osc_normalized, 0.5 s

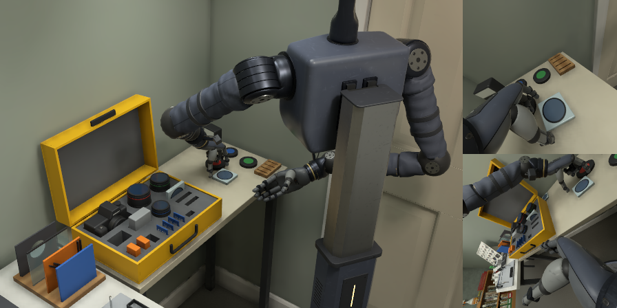R 174 112 161, -51 86 -9, 78 42 -46, 96, tips 15 -12 123, 21 106 124, 4 106 125, -13 107 122, -28 104 102. L 528 147 32, -14 -9 -99, -54 84 0, 56, tips 15 2 125, 15 -96 125, 6 -43 74, -10 -40 66, -21 -39 59. Base. Camera -1264 837 1290, 79 -32 -53, -36 -93 3

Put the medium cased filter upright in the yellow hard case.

[0.000, 0.000, 0.000, 0.000, 0.000, 0.000, -1.00, 0.000, 0.000, 0.000, 0.000, 0.000, 0.000, 0.000, 0.000, 0.000, 0.000, 0.000, 0.000, 0.000, 0.000, 0.000, 0.006, -0.005, -0.107, -0.006, 0.012, -0.009, -0.18, 0.000, 0.000, 0.000, 0.000, 0.000, 0.000, 0.000, 0.000, 0.000, 0.000, 0.000, 0.000, 0.000, 0.000, 0.000, 0.000, 0.000, 0.000]
